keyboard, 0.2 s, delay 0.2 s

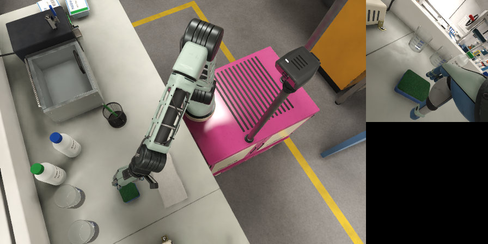R -197 953 148, -1 100 0, -94 -1 -33, 79, tips 12 -7 104, 18 84 106, 3 86 105, -11 86 102, -24 85 88. Camera 1027, 1 92 39, 100 -1 0

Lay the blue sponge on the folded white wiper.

> a2 f3 s2 q1 x1
